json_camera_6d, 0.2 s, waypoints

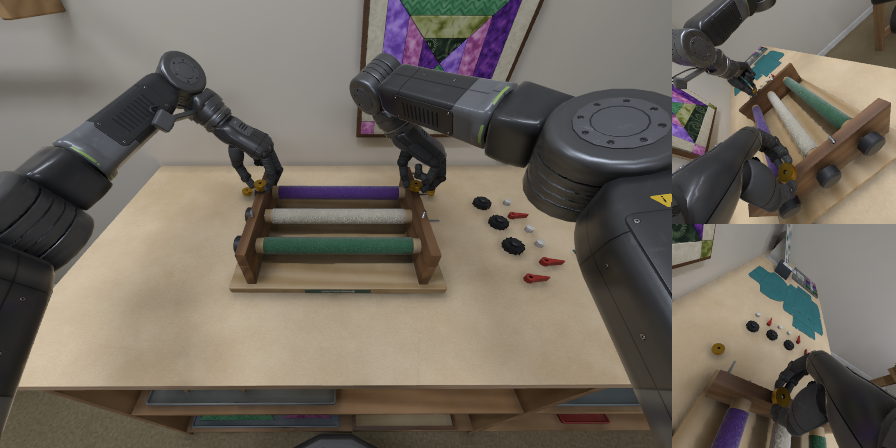R 174 -88 555, 0 71 70, 98 13 -14, 20, tips 16 29 124, 24 63 125, 6 65 125, -10 40 62, -21 39 56. L -166 -88 555, 0 71 70, -100 -6 7, 20, tips 15 -29 124, 23 -64 125, 6 -64 125, -9 -40 63, -21 -39 57. Base. Head 0 36. Camera 461, 0 -71 -71
{"right": {"position": [0.174, -0.088, 0.555], "rotation": [0.194, -0.691, 0.696, 0.981, 0.134, -0.140], "gripper": 0.020, "thumb": [0.016, 0.029, 0.124], "index": [0.024, 0.063, 0.125], "middle": [0.006, 0.065, 0.125], "ring": [-0.010, 0.040, 0.062], "little": [-0.021, 0.039, 0.056]}, "left": {"position": [-0.166, -0.088, 0.555], "rotation": [-0.095, 0.698, -0.709, -0.995, -0.065, 0.070], "gripper": 0.020, "thumb": [0.015, -0.029, 0.124], "index": [0.023, -0.064, 0.125], "middle": [0.006, -0.064, 0.125], "ring": [-0.009, -0.040, 0.063], "little": [-0.021, -0.039, 0.057]}, "base": [0.000, 0.000, 0.000], "head": [-0.001, 0.634]}

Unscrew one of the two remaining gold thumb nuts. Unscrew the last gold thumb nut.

{"right": {"position": [0.174, -0.088, 0.554], "rotation": [0.171, -0.694, 0.699, 0.985, 0.118, -0.124], "gripper": 0.005, "thumb": [0.018, 0.055, 0.114], "index": [0.022, 0.050, 0.121], "middle": [0.006, 0.053, 0.120], "ring": [-0.010, 0.040, 0.060], "little": [-0.020, 0.040, 0.055]}, "left": {"position": [-0.165, -0.089, 0.554], "rotation": [-0.073, 0.700, -0.711, -0.997, -0.052, 0.051], "gripper": 0.006, "thumb": [0.018, -0.056, 0.114], "index": [0.022, -0.051, 0.121], "middle": [0.006, -0.049, 0.119], "ring": [-0.009, -0.040, 0.061], "little": [-0.021, -0.039, 0.054]}, "base": [0.000, 0.000, 0.000], "head": [-0.001, 0.634]}
